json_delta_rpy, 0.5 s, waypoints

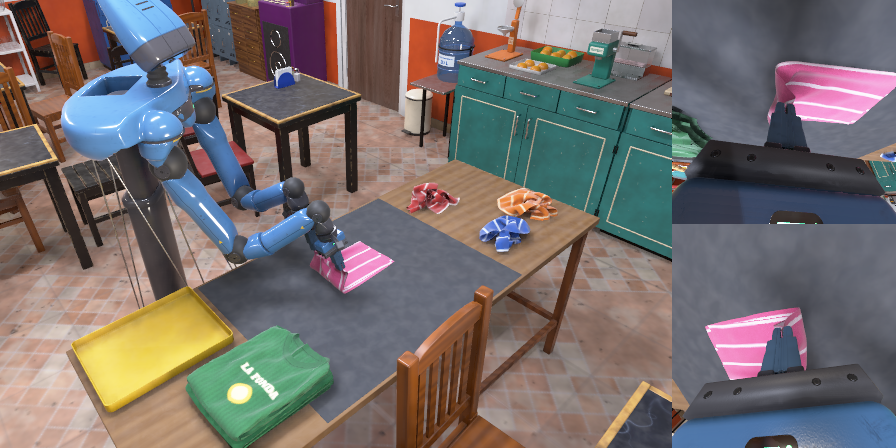R 589 -249 910, 27 -1 -96, -75 -63 -21, 2. L 500 -141 913, 28 -26 -93, 76 65 5, 2. Base. Camera 617 -1591 1981, -2 83 -56, 100 0 -3

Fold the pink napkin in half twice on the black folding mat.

{"right": {"position": {"x": 56.3, "y": 48.9, "z": 10.9}, "rotation": {"roll": -1.1, "pitch": -2.1, "yaw": -0.5}, "grip": 0.00}, "left": {"position": {"x": 57.9, "y": 48.1, "z": 9.2}, "rotation": {"roll": -0.4, "pitch": 0.9, "yaw": 0.0}, "grip": 0.00}, "base": {"forward": -0.1, "left": 0.0, "turn_left": 0.0}}
